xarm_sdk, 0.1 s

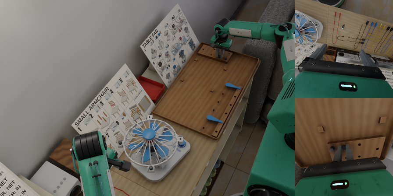R 530 -745 39, 0 0 -100, 100 0 0, 13. L 537 333 429, 0 0 -100, 0 100 0, 110. Base. Camera 140 598 1322, 37 -53 -76, -87 -47 -10
right.set_servo_cartesian([530.4, -745.1, 39.2, 180.0, 0.1, 89.7])
right.set_gripper_position(103)
left.set_servo_cartesian([536.7, 333.0, 428.8, 180.0, -0.1, -180.0])
left.set_gripper_position(850)
base.move(0.0, 0.0, 0.0)

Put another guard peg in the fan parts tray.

right.set_servo_cartesian([530.3, -744.9, 39.6, 180.0, 0.1, 89.7])
right.set_gripper_position(211)
left.set_servo_cartesian([536.8, 332.8, 428.8, 180.1, -0.1, -180.0])
base.move(0.0, 0.1, 0.0)
